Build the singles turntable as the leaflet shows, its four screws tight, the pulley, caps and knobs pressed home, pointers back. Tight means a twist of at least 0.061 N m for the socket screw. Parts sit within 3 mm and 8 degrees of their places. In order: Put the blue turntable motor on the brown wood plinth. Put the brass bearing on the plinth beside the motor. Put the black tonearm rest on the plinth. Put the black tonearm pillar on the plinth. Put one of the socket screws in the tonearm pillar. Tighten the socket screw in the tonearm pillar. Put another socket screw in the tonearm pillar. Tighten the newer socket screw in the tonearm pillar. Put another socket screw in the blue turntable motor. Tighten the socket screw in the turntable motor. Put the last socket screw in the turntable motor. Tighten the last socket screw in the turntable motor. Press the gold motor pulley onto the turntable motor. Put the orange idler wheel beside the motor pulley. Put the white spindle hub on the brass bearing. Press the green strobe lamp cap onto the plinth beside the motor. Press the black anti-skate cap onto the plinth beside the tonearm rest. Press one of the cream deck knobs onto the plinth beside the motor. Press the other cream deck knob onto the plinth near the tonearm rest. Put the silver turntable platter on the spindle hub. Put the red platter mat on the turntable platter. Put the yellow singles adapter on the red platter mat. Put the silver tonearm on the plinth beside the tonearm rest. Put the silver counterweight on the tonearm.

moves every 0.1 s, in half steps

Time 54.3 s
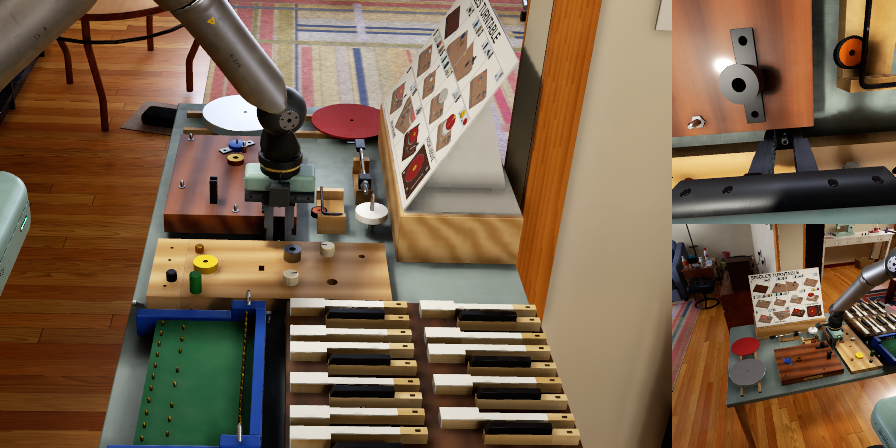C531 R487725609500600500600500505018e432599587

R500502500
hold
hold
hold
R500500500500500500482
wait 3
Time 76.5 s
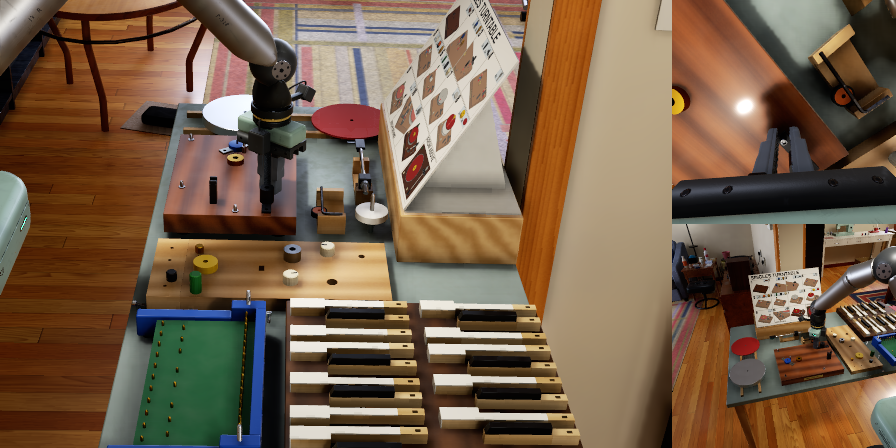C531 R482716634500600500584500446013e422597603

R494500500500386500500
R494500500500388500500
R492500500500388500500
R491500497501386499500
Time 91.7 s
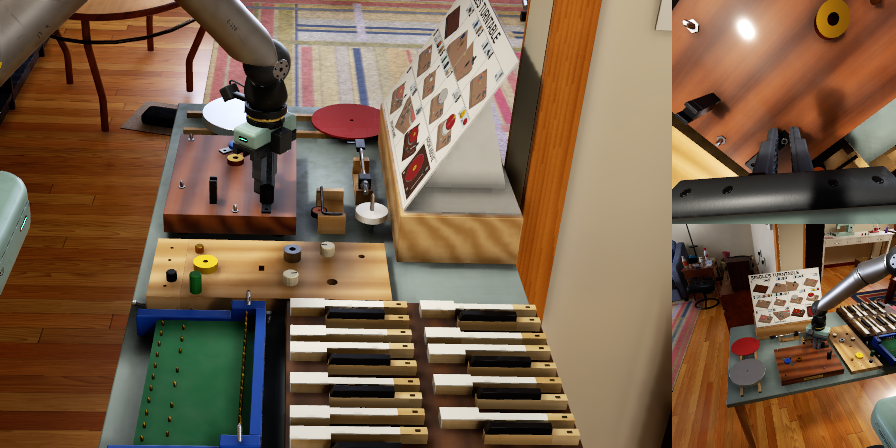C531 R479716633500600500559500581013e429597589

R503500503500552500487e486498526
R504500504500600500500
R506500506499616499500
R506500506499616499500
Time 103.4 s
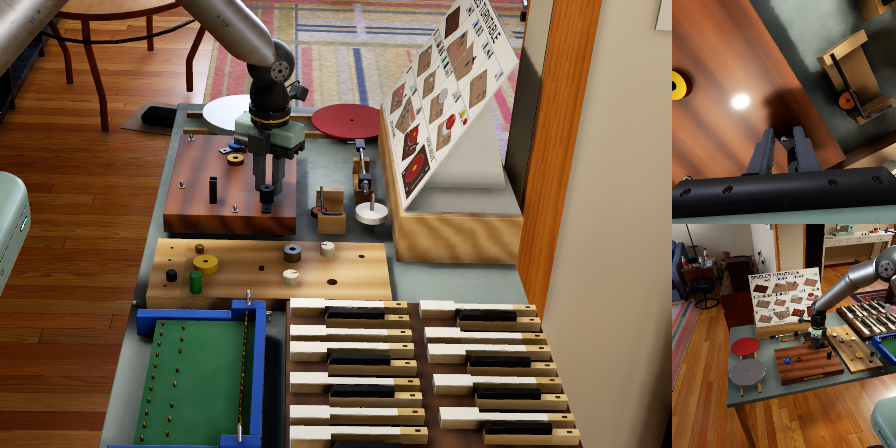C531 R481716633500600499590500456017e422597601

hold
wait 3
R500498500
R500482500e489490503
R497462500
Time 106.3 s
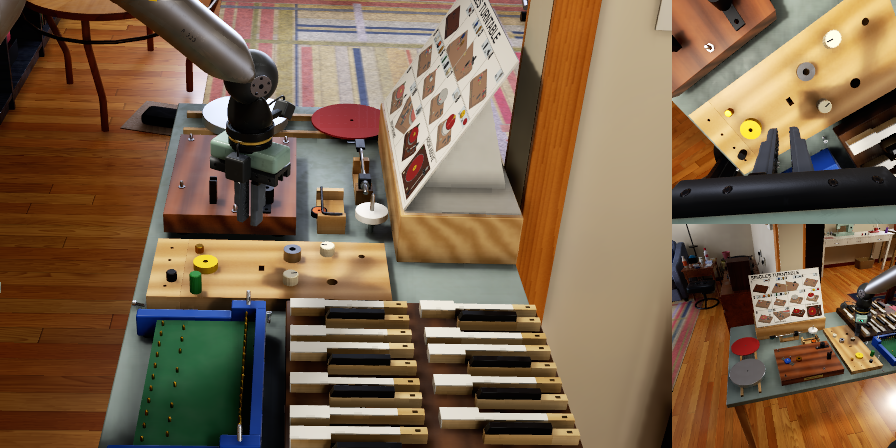C531 R477701579500600500590500456013e415586545

B500453500
B500463500
B500475500
B500487500
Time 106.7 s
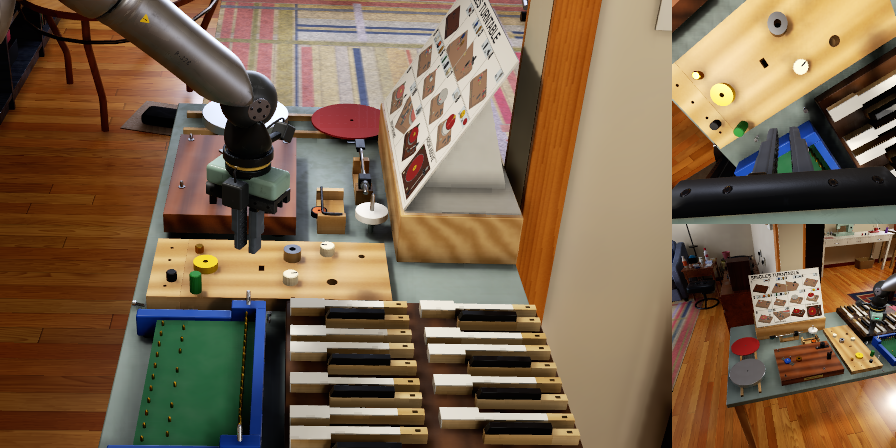C531 R478701561500600500590500456013e415586528

R500500503
hold
hold
hold
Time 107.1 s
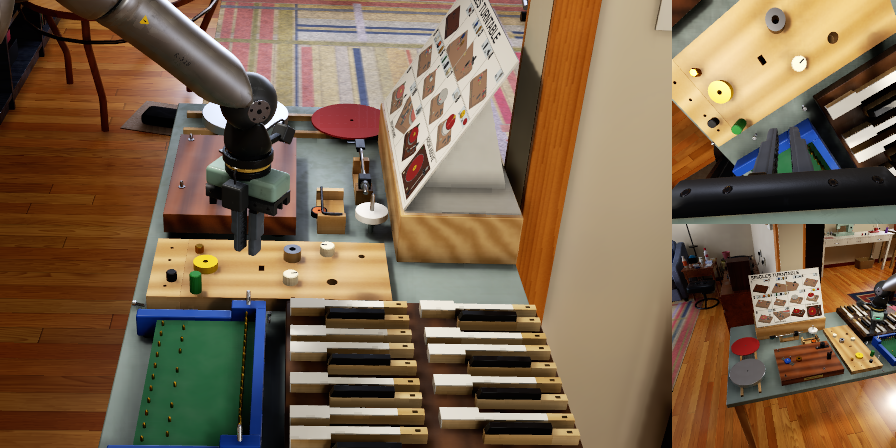C531 R478701561500600500590500456013e415586527

hold
hold
R484488502501508496508
R465482502501520490500
R438500506504536482500
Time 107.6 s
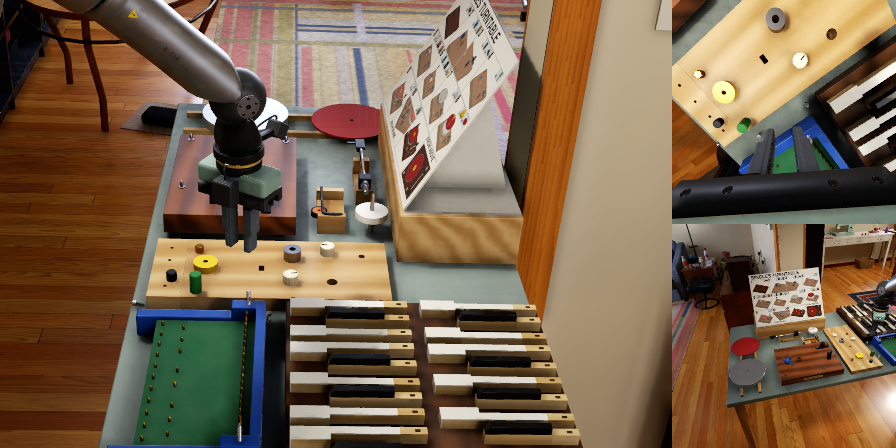C531 R475698561503600500586497450021e411583526

R421528509506550475500
R415538506508556472500
R421540506513558470500
R428542505515554473500
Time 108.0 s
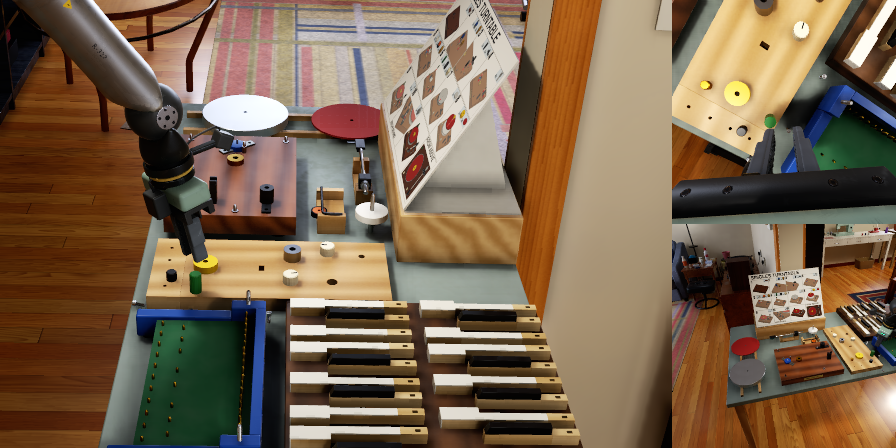C531 R457706562524597501557487419021e394579533

R434542507517550474500
R436542507518548476500
R432546509521546476500
R432550506521542476500
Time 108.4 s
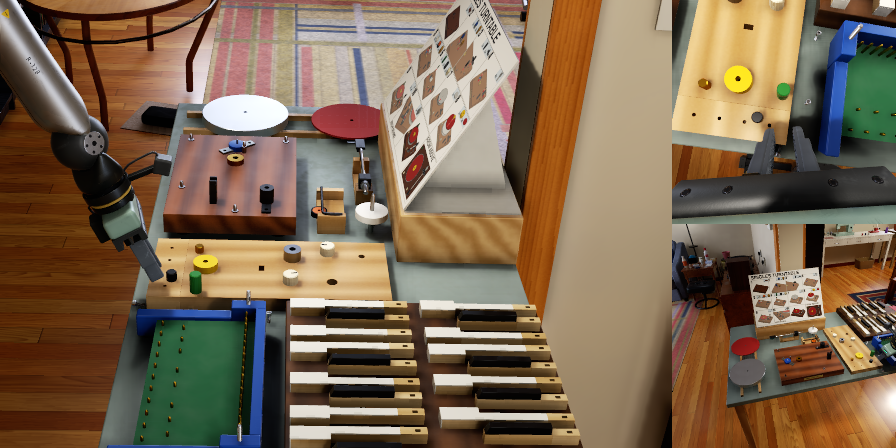C531 R442716564543590503522492403021e373585549

R453544502517530483500
R479534499510516490500
R494522497
R496512501
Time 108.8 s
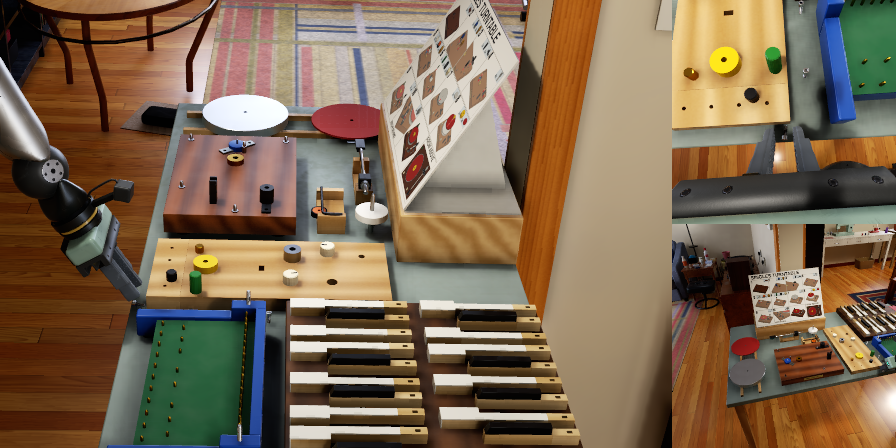C531 R436723564551586503507499400021e362593559

hold
hold
hold
hold
hold
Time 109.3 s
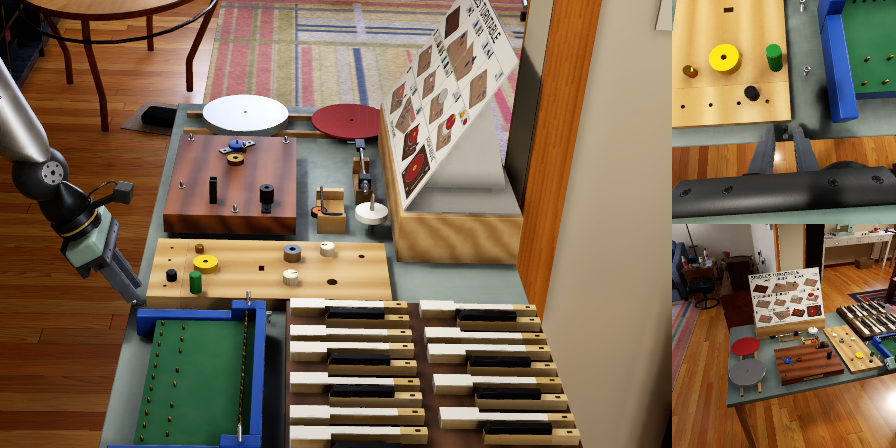C531 R436724564551586503507499400021e363594559

hold
R500502503
hold
R500500500500502500500
hold
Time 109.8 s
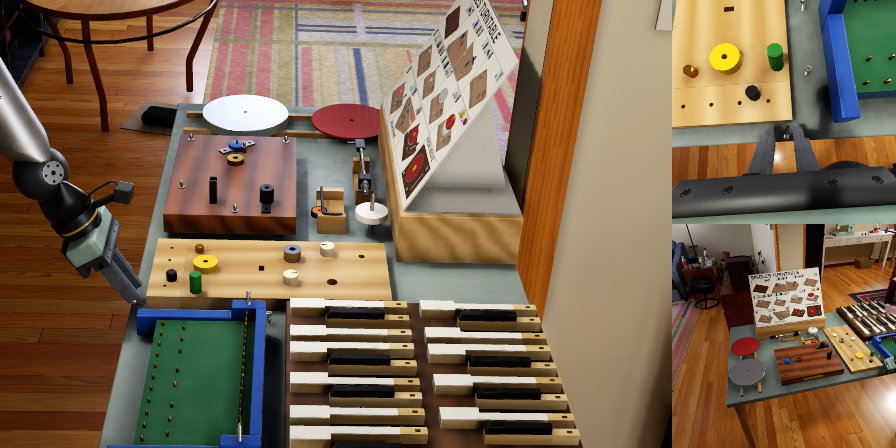C531 R436724564551586503506499400021e363594560

hold
R504506499500502500500
R507514496500506500500
R504516496
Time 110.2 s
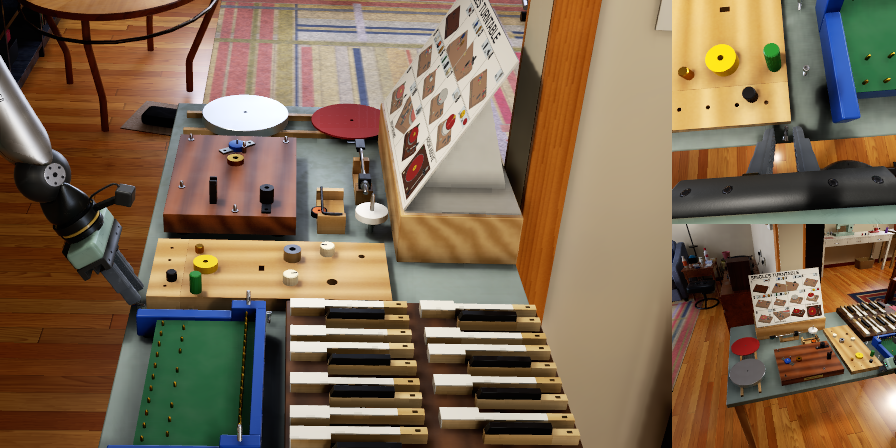C531 R437725564551586502504499400021e363595561

R500514497
R500512500
R501508501
R500504500
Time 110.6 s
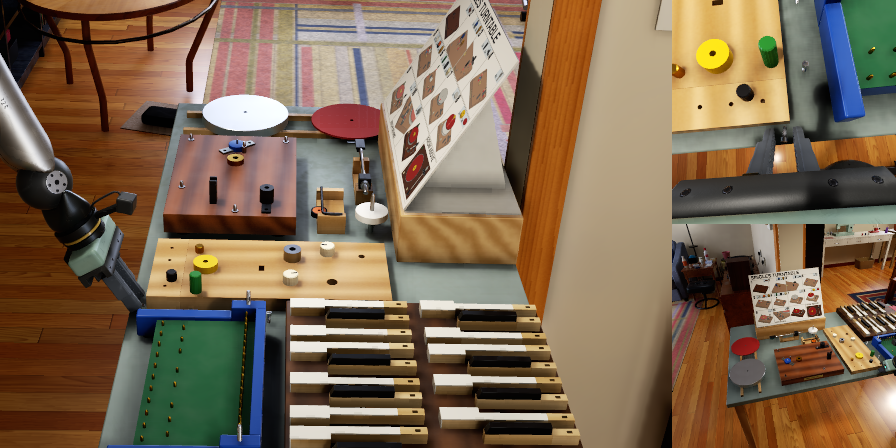C531 R437728564551586501503499400021e365597563

hold
hold
R499502499500500500479
hold
hold
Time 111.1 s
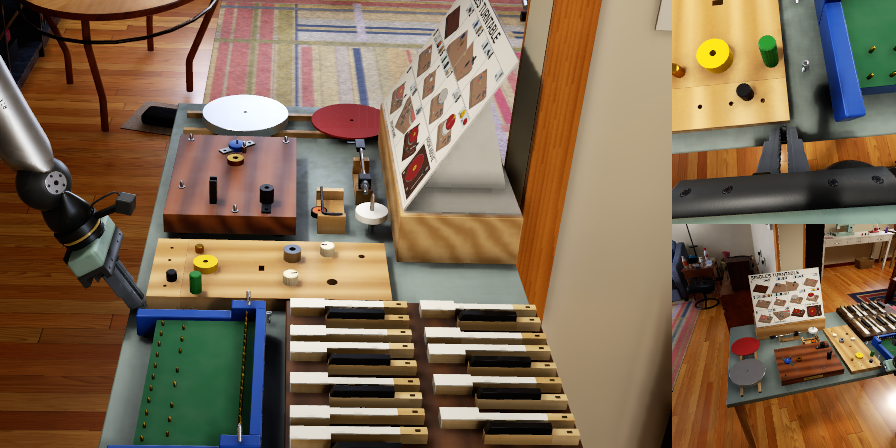C531 R437728564551586501503500400007e365597563

hold
R500488500
R501466499
R509446508506504506500
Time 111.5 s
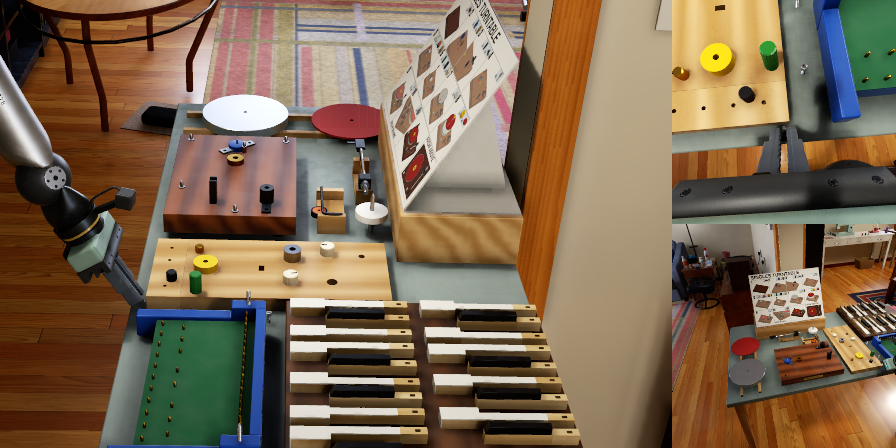C531 R437724563551586501504500400007e363595560

R521440527517510517500
R534450539524516524500
R540472545526516525500
R540486548526516525500
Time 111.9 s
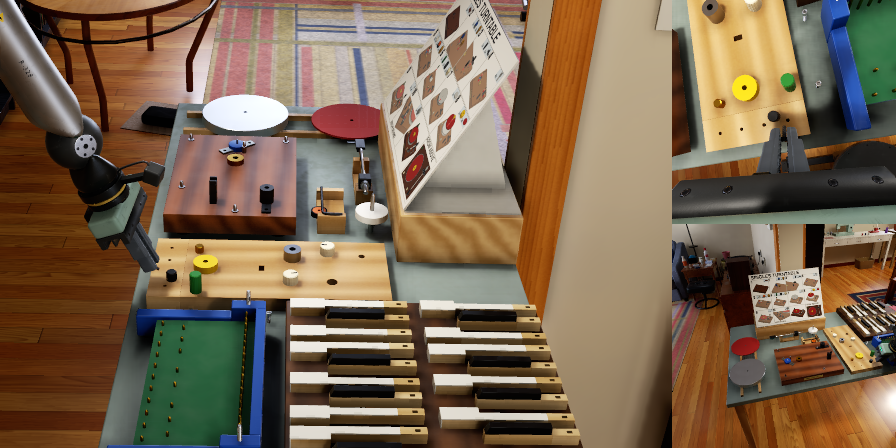C531 R443715571538592510492514401007e379583545

R540488548527518527500e606488441
R540490548528520531500e602498446
R540494551528520534500e595510456
R543494553530522538500e592520464
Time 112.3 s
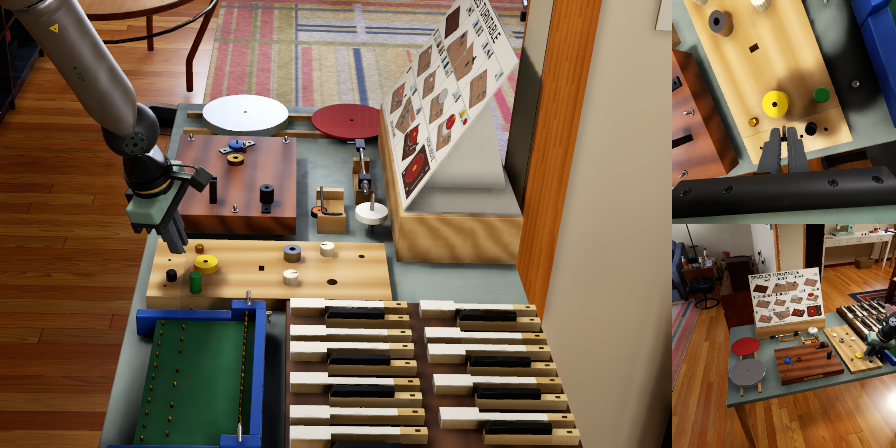C531 R452713581520595525473530408007e400582535

R550492563531526548500e596534474
R557490573534530556500e599550485
R560490576533530561500
R560488576530530563500
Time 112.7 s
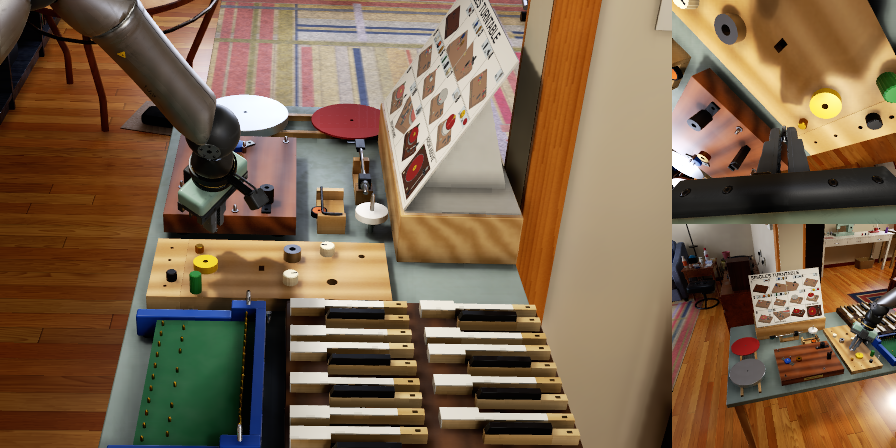C531 R464710596490589545442532425007e420592532

R563490579527528563500
R563494579523526562500
R560498573516520555500
R553506563513514544500
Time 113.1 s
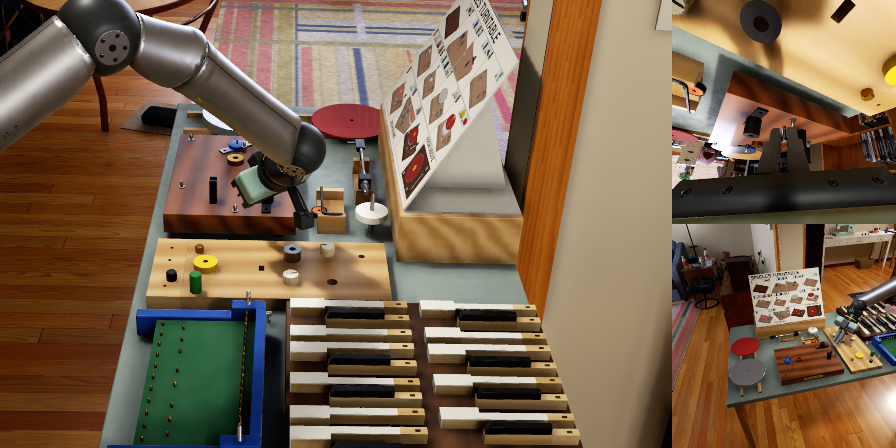C531 R477708613464570562419510442007e438614535

R531518539509510528500
R513524518504506516500
R503518508
R500512503
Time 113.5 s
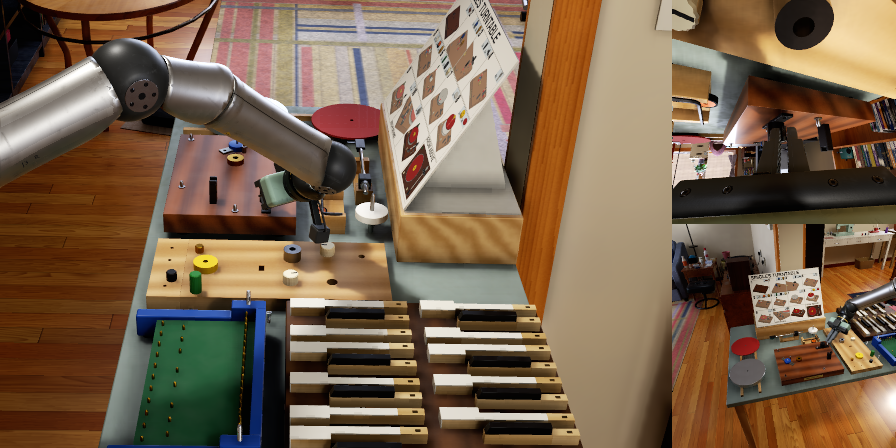C531 R482711618458561567416501446007e444626537

R499506501
hold
hold
R500500500501500501500
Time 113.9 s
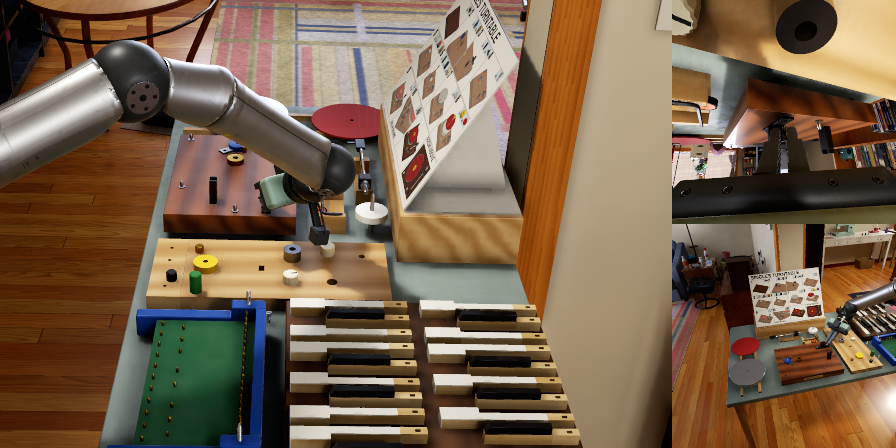C531 R482712618458562567416501446007e444626537

hold
hold
R497500500500500497500
R497500497501500493500
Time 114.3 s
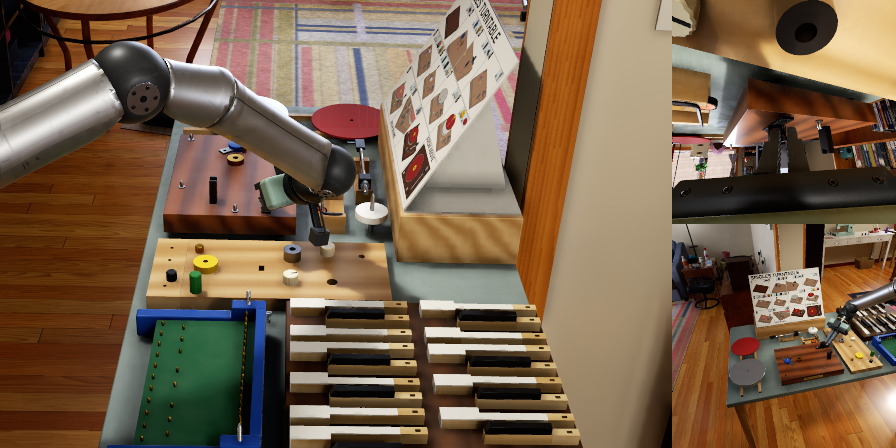C531 R482712618458561567416502446007e444626537

R497502497
R499504499
R500506500
R500504500
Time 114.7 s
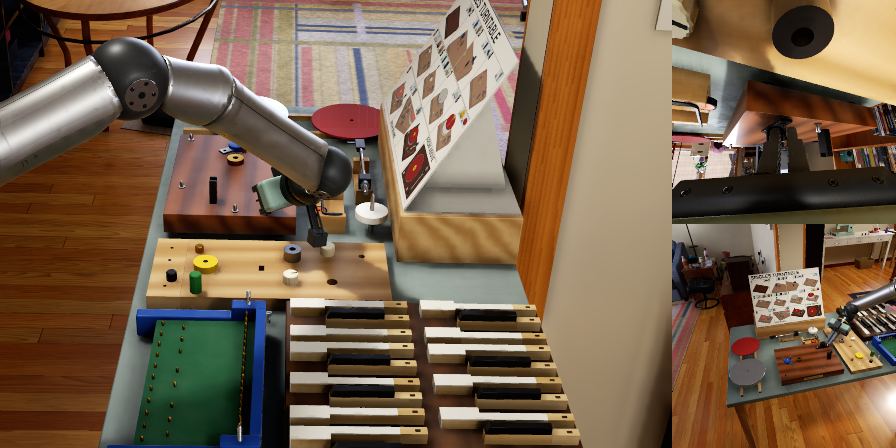C531 R481713618459562567416504446007e444625536

R500504500
R500504500
R500504500
R500504500
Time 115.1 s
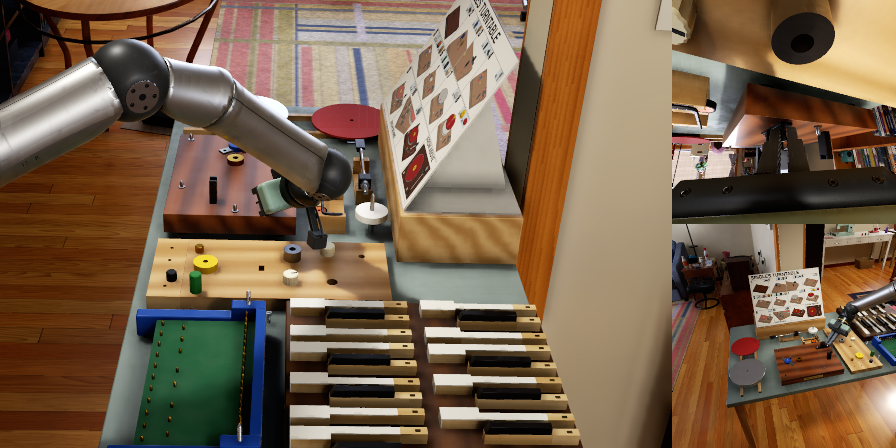C531 R481714618459562567416504446007e444626536

hold
hold
hold
R500500500500500500515
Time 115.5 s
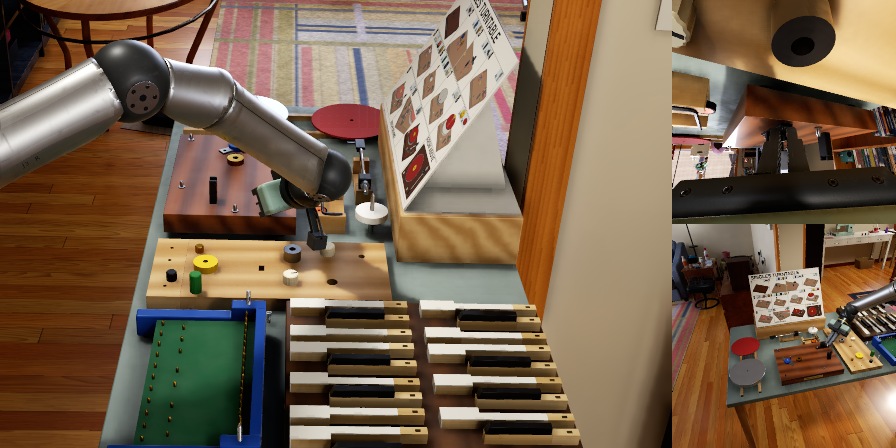C531 R481714618459562567416504446007e444626536

R500500500500500500507
hold
hold
R500490500501500499500
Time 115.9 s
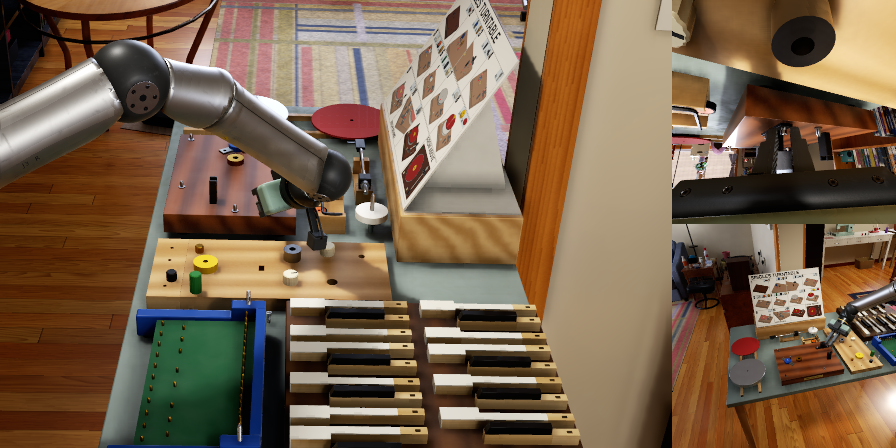C531 R481714618459562567416504446014e444626536

R500472500501498496500
R501466499504486482500
R501480499508468463500
R501494499510456450500
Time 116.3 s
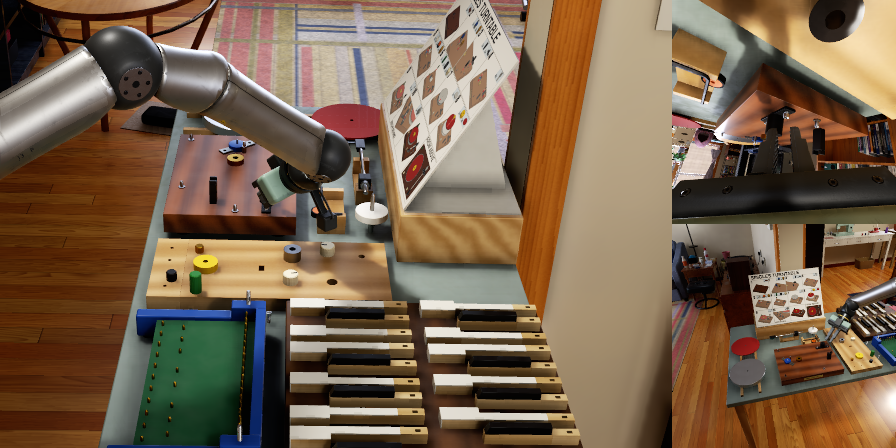C531 R482709618461566564428522434014e442622536

R501500496511450446500
R500500497511448446500
R500502500510446448500
R499502501510444450500
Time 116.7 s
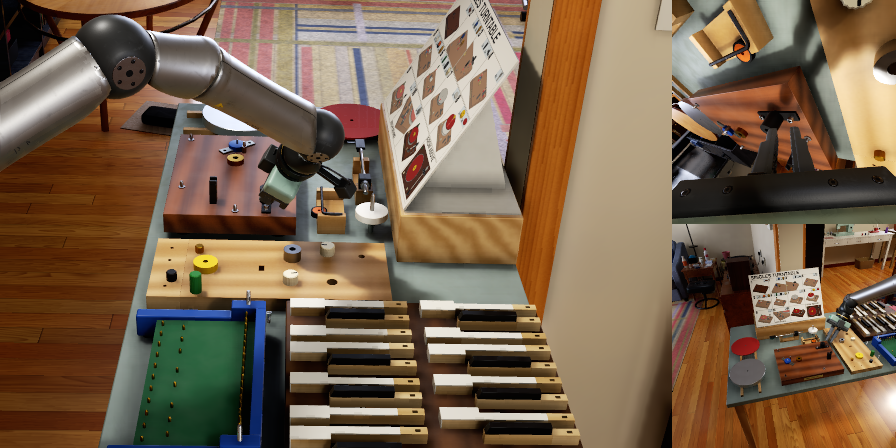C531 R482709617466575556468547418014e440619537

R501504501508444452500
R501504501507442453500
R501504501505440455500e486496517
R500504500505440458500
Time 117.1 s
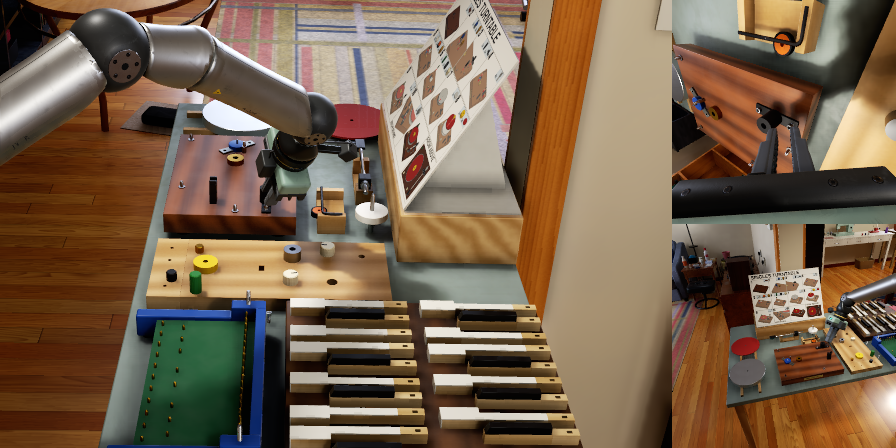C531 R482710618472584546531553421014e437618539

R500502500504438459500
R500502500503436460500
R500504503501436462500
R501504501501434465500
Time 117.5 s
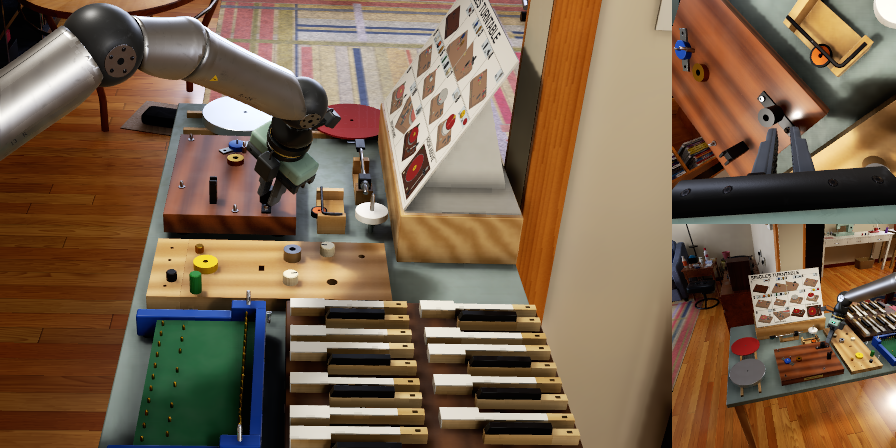C531 R482710618478591535577538449014e435617542

R501502499500432466500
R500502500498432467500
R500502503497432469500
R501504501496432473500
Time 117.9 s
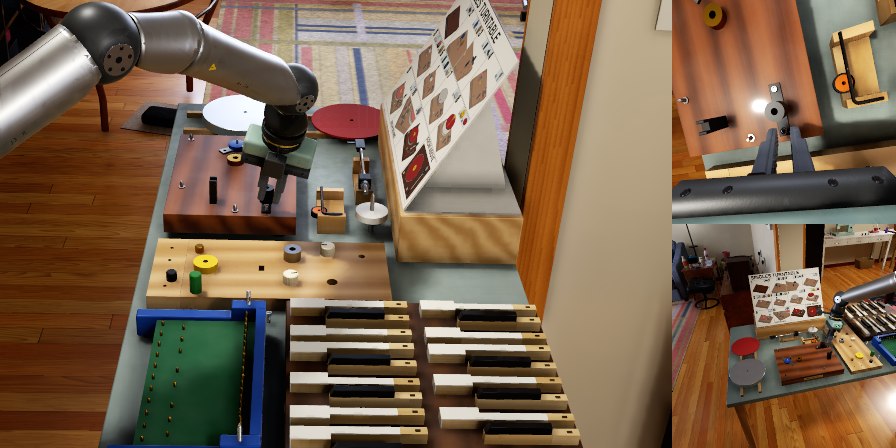C531 R482711618485596524599516497014e434617544

R501502501494432475500
R500502500493430476500
R500502500491428477500
R500504500491428480500
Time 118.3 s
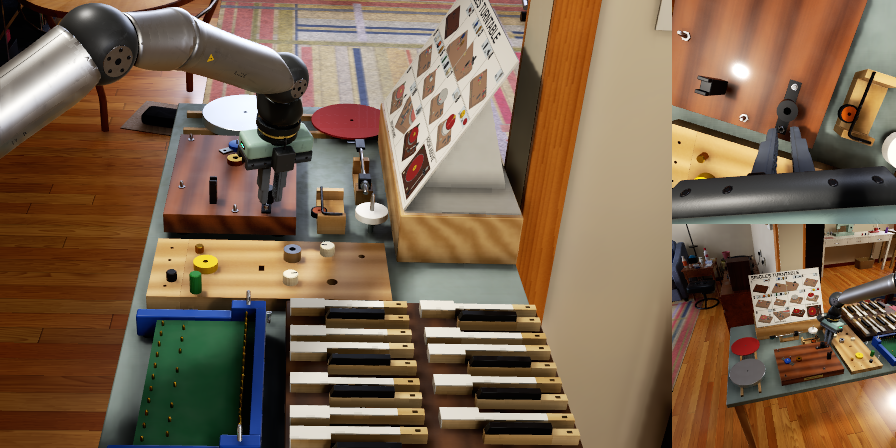C531 R483711618492599513588500548014e433619547

R500506500489428483500
R503506497489430486500
R503508497489432489500
R503508497490446490500
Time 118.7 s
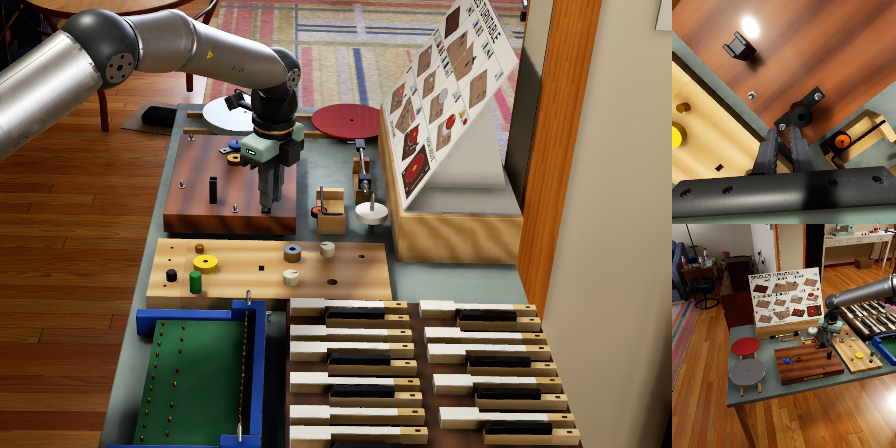C531 R483713618499600502552499586014e432621549

R500514497494468494500
R500514497497486497500
R501510499
R499506501
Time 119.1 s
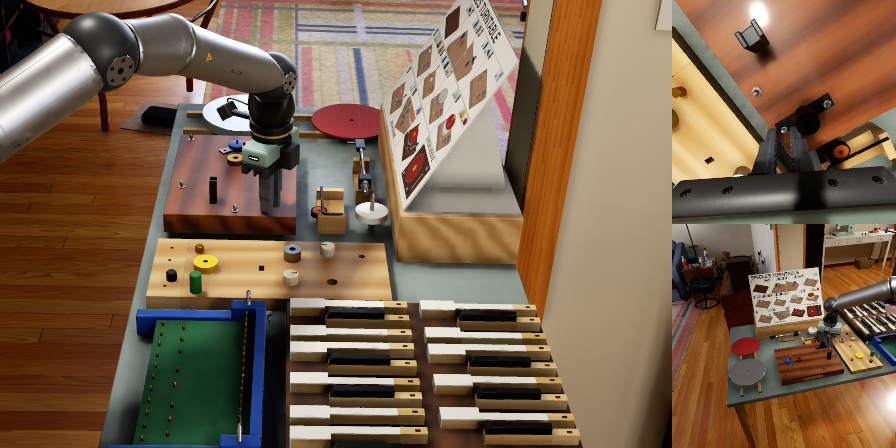C531 R483715617501600500542500591014e432623550

hold
hold
hold
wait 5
R499500499500548500486
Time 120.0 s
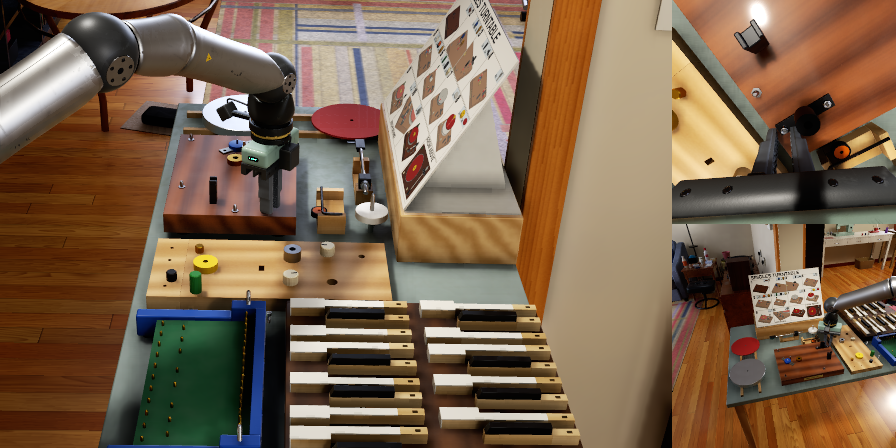C531 R483715617501600500547500588014e432623550

R496502496500596500500e477490517
R494500494500612500500
R493500496500612500500
R493500499500614500500
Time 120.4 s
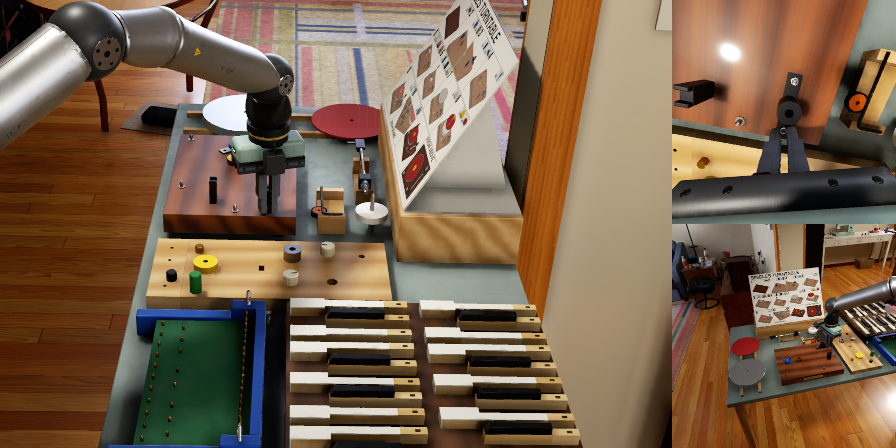C531 R482716616501600500597500523007e427621554

R493500499499614501500
R493500501500614500500
R494500503500612500500
R496500504500612500500
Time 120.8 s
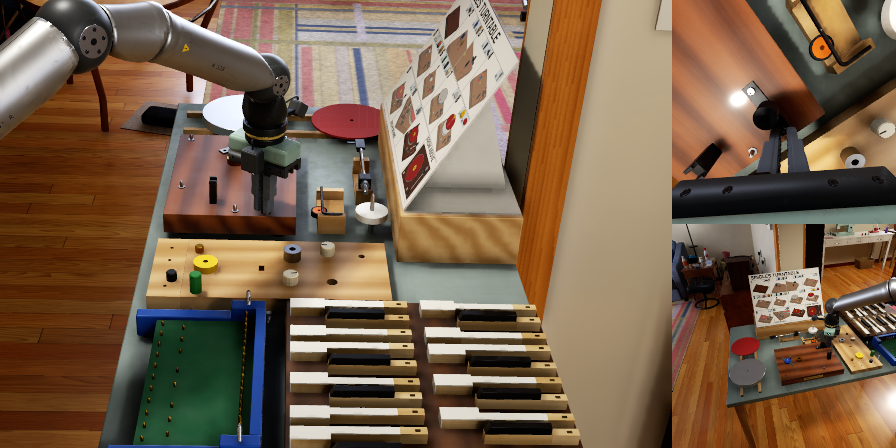C531 R480716617500600499581500441007e423620558

R496500504500606500500
R499500504500566500500
R501500501500524500500
hold
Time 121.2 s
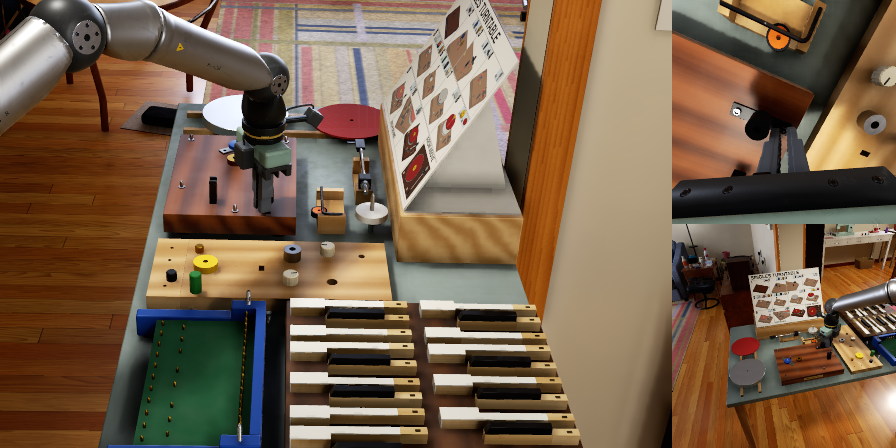C531 R480716617499600499550500414007e420621560

hold
R503500497500450500515
R506500494500402500506
R506500494500386500500e517496483
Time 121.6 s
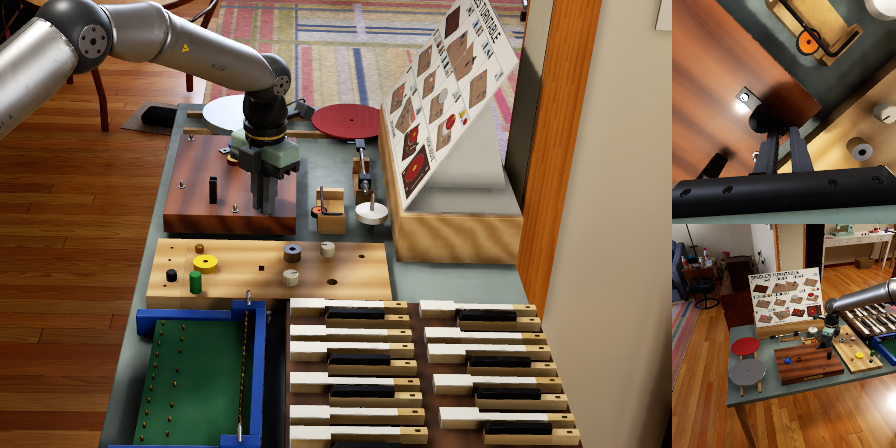C531 R481716616500600499584500446013e422620558

R506498497500386500500e515498484
R506500500500386500500
R508500500500386500500
R507500501500388500500
